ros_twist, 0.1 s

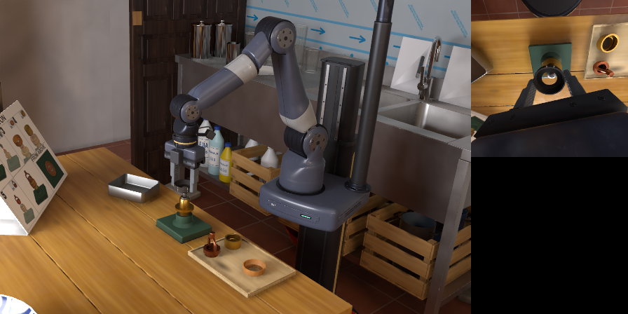R 468 -164 143, 0 0 -100, 1 100 0, 58. Camera 1556 733 786, -77 -52 -36, -57 82 6

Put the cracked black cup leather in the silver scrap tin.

twist: {linear: {x: -0.044, y: -0.166, z: 0.034}, angular: {x: 0.00, y: -0.01, z: 0.10}}
gripper: {position: 0.052}
